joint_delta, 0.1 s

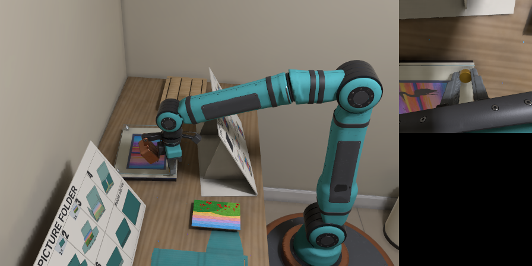R joints -44 0 111 -1 69 -19, 471 398 52, -1 -2 -100, -90 45 0, 21. Base. Camera -342 1015 1001, 58 -53 -61, -65 -76 4

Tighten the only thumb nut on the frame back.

R499499500497498578492 B500500500
